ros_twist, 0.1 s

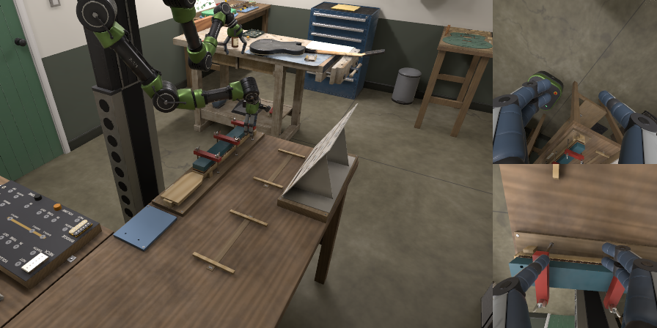R 461 204 982, -1 -1 -100, 22 -98 1, 78, tips 0 -47 146, 12 48 147, -12 48 146. L 79 701 1147, 0 0 -100, 87 50 0, 71, tips 0 45 145, 12 -43 146, -12 -44 146. Base. Camera 1129 -1088 1787, -39 72 -57, 88 48 2

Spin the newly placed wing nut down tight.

right_twist: {linear: {x: -0.021, y: -0.009, z: 0.003}, angular: {x: 0.00, y: 0.00, z: 0.00}}
right_gripper: {position: 0.076}
right_thumb: {thumb_x: 0.000, thumb_y: 0.000, thumb_z: 0.000}
right_index: {index_x: 0.000, index_y: 0.000, index_z: 0.000}
right_middle: {middle_x: 0.000, middle_y: 0.000, middle_z: 0.000}
left_twist: {linear: {x: 0.000, y: 0.000, z: 0.000}, angular: {x: 0.00, y: 0.00, z: 0.00}}
left_gripper: {position: 0.071}
left_thumb: {thumb_x: 0.000, thumb_y: 0.000, thumb_z: 0.000}
left_index: {index_x: 0.000, index_y: 0.000, index_z: 0.000}
left_middle: {middle_x: 0.000, middle_y: 0.000, middle_z: 0.000}
cmd_vel: {linear: {x: 0.000, y: 0.000}, angular: {z: 0.00}}
